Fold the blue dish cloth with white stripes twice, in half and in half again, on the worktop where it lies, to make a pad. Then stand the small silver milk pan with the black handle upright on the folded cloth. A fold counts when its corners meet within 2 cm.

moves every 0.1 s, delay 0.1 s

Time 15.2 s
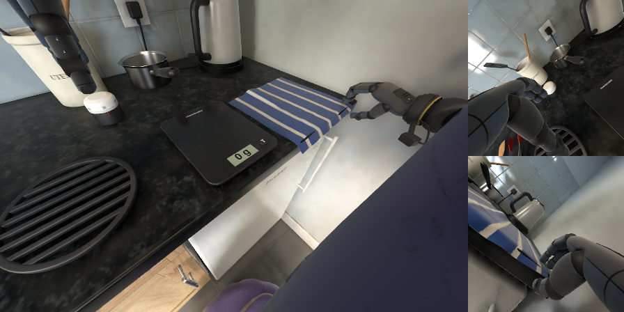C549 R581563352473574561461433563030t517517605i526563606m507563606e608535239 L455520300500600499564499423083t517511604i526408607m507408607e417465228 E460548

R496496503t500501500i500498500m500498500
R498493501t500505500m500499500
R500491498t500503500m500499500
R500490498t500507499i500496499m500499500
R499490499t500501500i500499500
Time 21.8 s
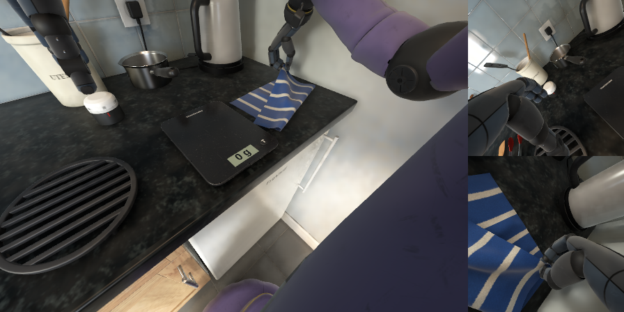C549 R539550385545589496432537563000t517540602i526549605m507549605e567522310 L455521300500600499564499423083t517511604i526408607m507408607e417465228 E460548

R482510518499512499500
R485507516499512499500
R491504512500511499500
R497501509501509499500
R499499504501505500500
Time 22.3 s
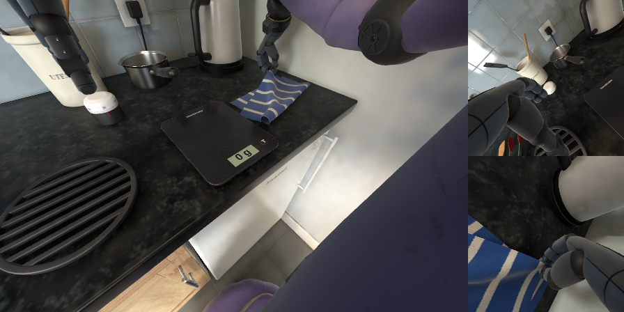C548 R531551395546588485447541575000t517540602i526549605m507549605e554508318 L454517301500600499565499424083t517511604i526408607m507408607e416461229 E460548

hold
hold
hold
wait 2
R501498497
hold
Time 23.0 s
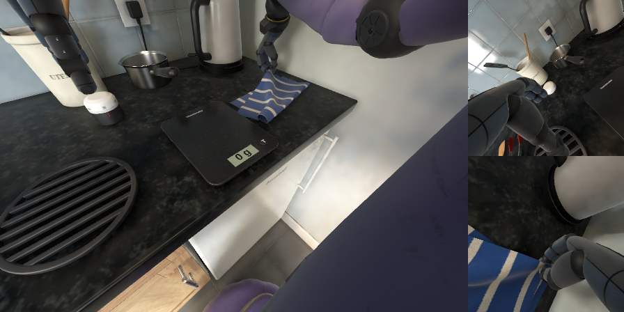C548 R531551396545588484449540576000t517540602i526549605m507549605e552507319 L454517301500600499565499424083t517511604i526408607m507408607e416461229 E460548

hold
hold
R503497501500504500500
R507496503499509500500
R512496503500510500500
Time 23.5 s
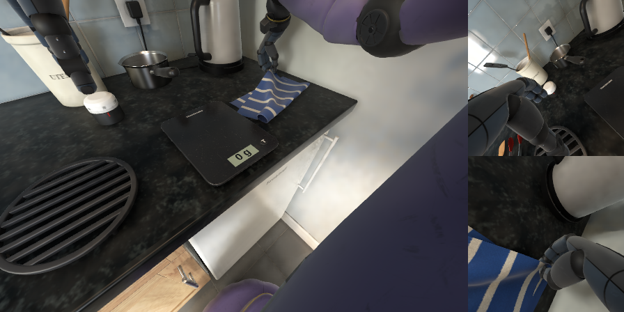C548 R531551396545588483451540577000t517540602i526549605m507549605e553506319 L454517301500600499565499424083t517511604i526408607m507408607e416461229 E460548

R515496502500509500500
R515498500500506499500
R513499499500504499500
R507500498
hold
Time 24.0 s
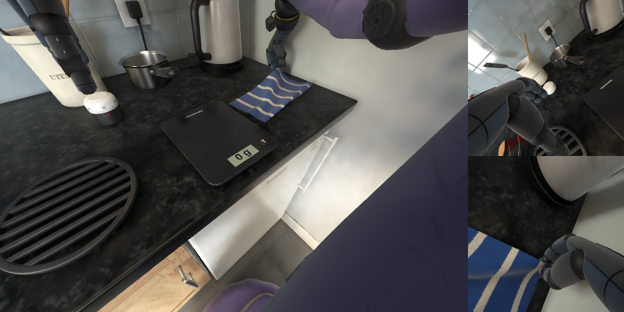C548 R538551398542587476463541583000t517540602i526549605m507549605e554504320 L454517301500600499565499424083t517511604i526408607m507408607e416461229 E460548

R500498498
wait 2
R501500498500499502500
R502502497500498502500
R502502497500498502500
R501502497
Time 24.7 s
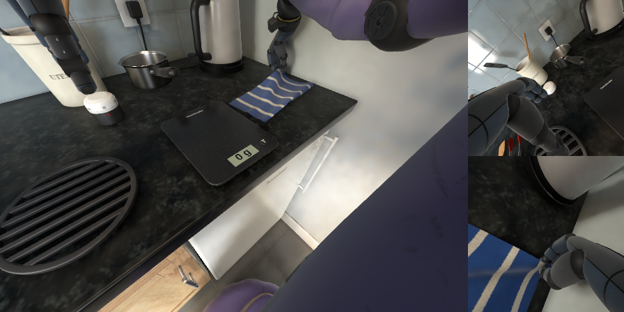C548 R539552398541588476461541583000t517540602i526549605m507549605e556505320 L454517301500600499565499424083t517511604i526408607m507408607e416461229 E460548

R501501497
hold
hold
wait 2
R500497498500500499500t501510496i500490495
Rt501500500i500497498m500501500
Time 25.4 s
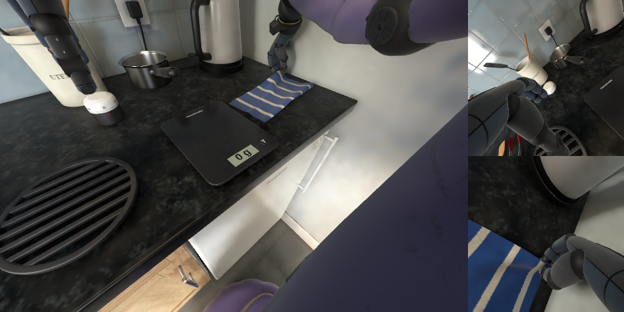C548 R539553397540588476459540582000t517540602i526549605m507549605e556506320 L454517301500600499565499424083t517511604i526408607m507408607e416461229 E460548

Rt500485503i500508501m500509501
Rt499481503i500511501m500511501
Rt500480503i500511501m500510501
Rt500490501i500505500
Rm500501500
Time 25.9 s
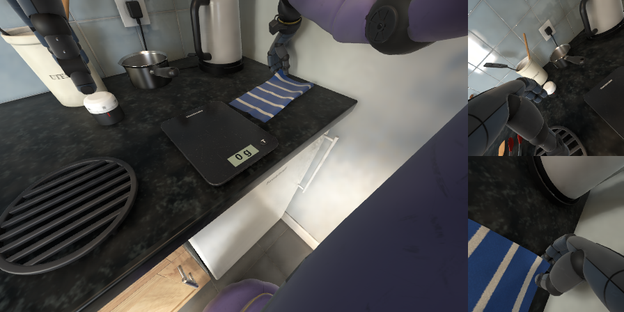C548 R539553397541588476460541582015t517526605i526557606m507557606e556506320 L454517301500600499565499424083t517511604i526408607m507408607e416461229 E460548

hold
hold
R499498499t500498500i500502500m500502500
R494495504501501500500
R488491509501503501500t500497500i500503500m500503500
R488486506503507503500
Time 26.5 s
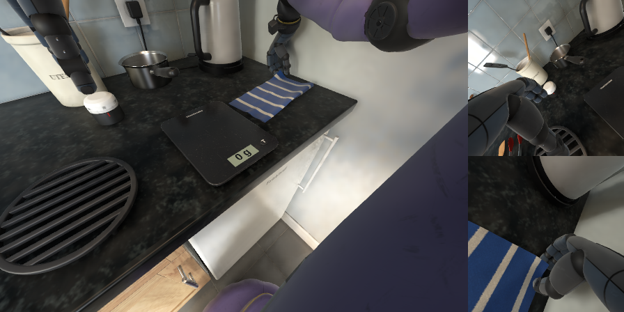C548 R539553398541588476460541582026t517519606i526561606m507561606e555504320 L454517301500600499565499424083t517511604i526408607m507408607e416461229 E460548

R491484500504510506500t500497500i500503500m500503500
R494484496506513507500
R494483494506515508500t500497500i500503500m500503500
R495487490506515506500
R496490487506516504500t500498500i500502500m500502500
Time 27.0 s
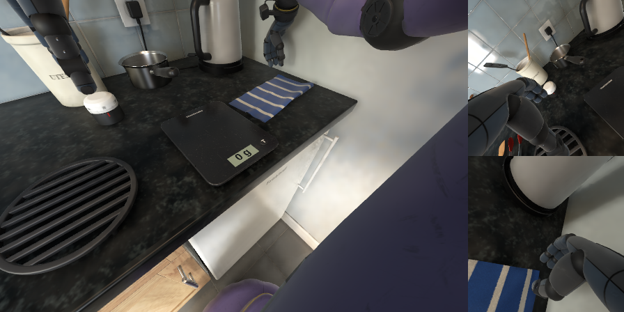C548 R533546400527593476474531592034t517516606i526565606m507565606e554505320 L454517301500600499565499424083t517511604i526408607m507408607e416461229 E460548

R497495484506517503500
R497498482506517502500t500498500i500501500m500501500
R497499481506517501500t500499500
R497499481505517501500t500498500i500501500m500501500
R497499482505517502500t500499500
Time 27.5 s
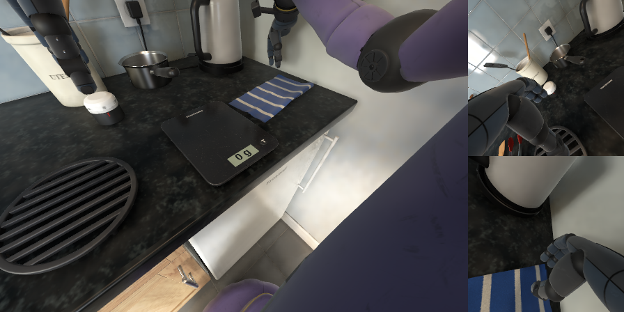C548 R531544393516597480499520598038t517513606i526567606m507567606e555517312 L454517301500600499565499424083t517511604i526408607m507408607e416461229 E460548

R497499481505517502500t500499500i500501500m500501500
R497499481506517501500t500499500i500501500m500501500
R497499481506517501500i500502500m500502500
R497499481505517501500t500499500i500501500m500501500
R497499482505517501500t500498500i500501500m500501500
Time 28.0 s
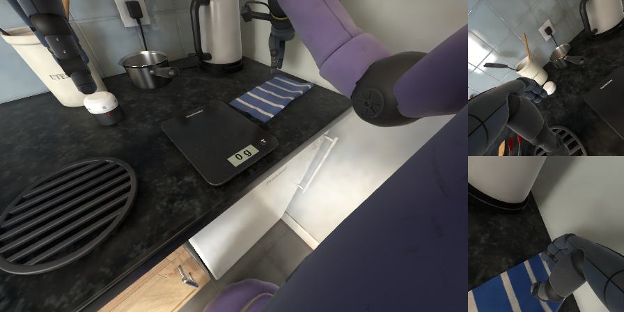C548 R529544384507599487530511595041t517512606i526568606m507568606e553525303 L454517301500600499565499424083t517511604i526408607m507408607e416461229 E460548

R496499482505517501500i500501500m500501500
R497499481505517501500
R497499482505517501500i500501500m500501500
R497499482505516501500t500499500i500501500m500501500
R497499485504513501500
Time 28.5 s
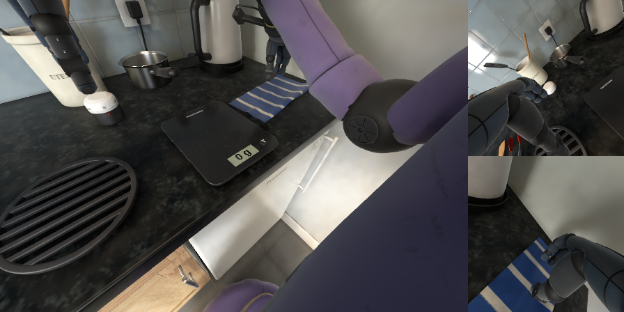C548 R528545374501600495561503579044t516510606i526570606m507570606e548530296 L454517301500600499565499424083t517511604i526408607m507408607e416461229 E460548

R498499489503510500500
R499499493502506500500
hold
hold
hold
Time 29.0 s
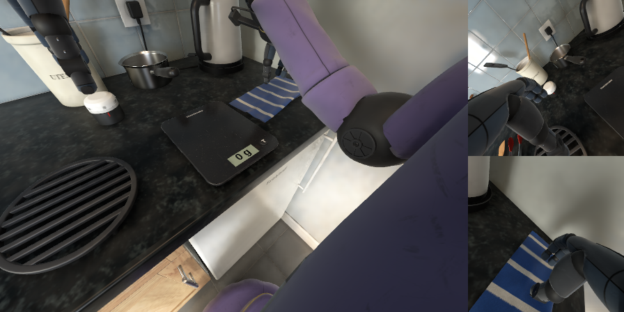C548 R527545370500600500573500569045t516510606i526570606m507570606e546531292 L454517301500600499565499424083t517511604i526408607m507408607e416461229 E460548

hold
hold
R500499500
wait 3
R501500514503497502500
R502503530505493503500
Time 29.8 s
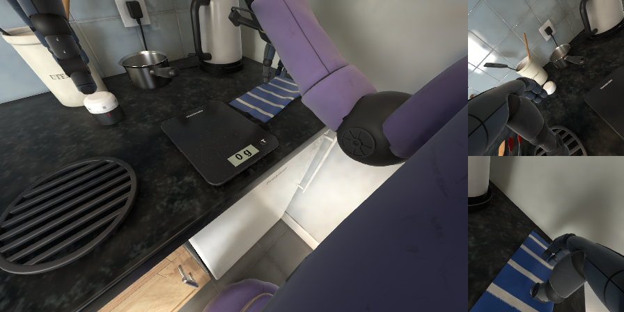C548 R526545371500600501572500569045t516510606i526570606m507570606e546531293 L454517301500600499565499424083t517511604i526408607m507408607e416461229 E460548

R502505541507491504500e510490519
R501506544508490505500e512489520
R502506539508491505500
R501507531506493504500
R501508521504496502500
